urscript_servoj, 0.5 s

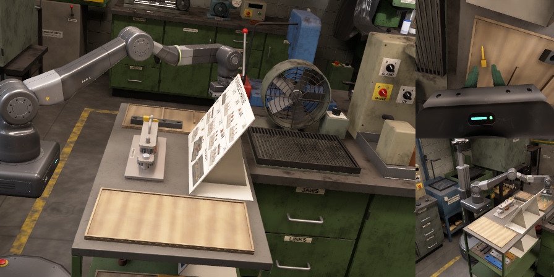R joints -31 73 16 0 91 102, 743 337 64, 0 -1 -100, -95 -33 0, 30. Torso joints 480. Base. Camera 540 -1416 737, 9 91 -41, 99 -3 13
servoj([-0.5449, 1.2663, 0.2843, -0.0038, 1.5918, 1.7833])
rq_move(186)
set_torso([0.480])
set_base([0.000, 0.000, 0.0000])

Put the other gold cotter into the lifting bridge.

servoj([-0.5411, 1.2948, 0.2623, -0.0037, 1.5846, 1.7841])
set_base([0.000, 0.000, 0.0003])
